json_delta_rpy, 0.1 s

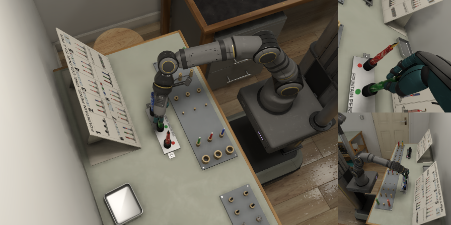R 561 -23 964, 0 -1 -100, 62 78 0, 4, tips 13 30 104, 19 47 105, 3 45 105. Base. Camera 776 476 2148, -19 -39 -90, -92 38 3

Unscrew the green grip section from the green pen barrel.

{"arm": {"position": {"x": 0.2, "y": -0.1, "z": 1.0}, "rotation": {"roll": 0.2, "pitch": 0.4, "yaw": 4.4}, "grip": 0.00}}
